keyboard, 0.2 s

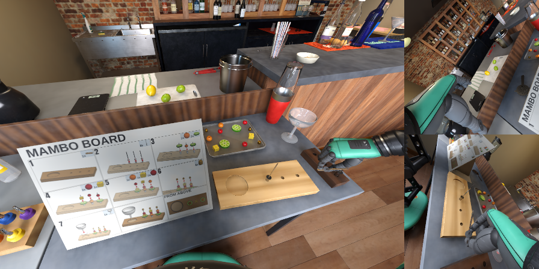R 411 419 268, -4 100 7, -93 -6 35, 1, tips 15 34 125, 16 57 125, 6 44 67, -10 41 59, -21 41 54. L -422 58 217, -10 93 35, -28 31 -91, 96, tips 15 12 123, 21 -106 124, 4 -106 125, -13 -107 122, -28 -104 102. Base. Head 0 42. Camera 512, 0 70 71, 100 0 0

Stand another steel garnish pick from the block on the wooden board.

R> a11 r2 w3 k5 j2 x1
